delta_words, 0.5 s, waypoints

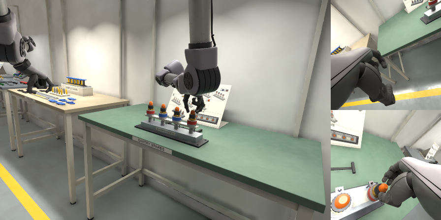R 144 214 932, 0 100 0, 99 0 13, 27, tips 15 26 124, 22 68 125, 5 69 124, -12 41 60, -27 39 54. L -599 170 934, 0 100 0, -35 0 -94, 26, tips 16 -18 109, 23 -75 110, 5 -43 74, -11 -40 66, -27 -38 59. Base. Camera 1235, 1 23 97, 100 -5 0

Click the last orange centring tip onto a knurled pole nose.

R right 65 up 75 near 10 tipaway 0 open 33t500482501i502517501m500518501r500499506l500499505 L right 0 tipaway 0 open 1t500500500i500500500m500500499r500500500l500500500 B500500500
